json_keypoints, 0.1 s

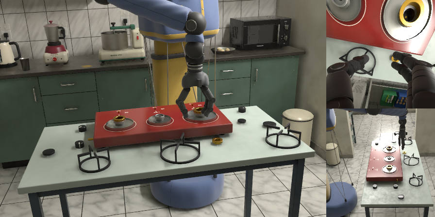R 812 -346 137, -1 0 -100, 10 99 0, 62, tips 0 -43 177, 15 42 178, -15 42 178. Base. Camera 1953 -950 632, -87 35 -34, 39 92 -5
{"arm": {"points": [812.8, -346.0, 256.8, 807.8, -386.7, 136.7, 816.4, -304.8, 136.8], "thumb": [0.0, -43.1, 176.6], "index": [15.2, 41.8, 178.1], "middle": [-15.2, 41.6, 177.9]}, "base": [0.0, 0.0, 0.000]}

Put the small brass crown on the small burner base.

{"arm": {"points": [839.8, -304.9, 255.9, 833.5, -345.4, 135.8, 846.4, -263.5, 136.1], "thumb": [0.0, -43.5, 176.6], "index": [15.2, 42.5, 178.1], "middle": [-15.2, 42.1, 177.9]}}
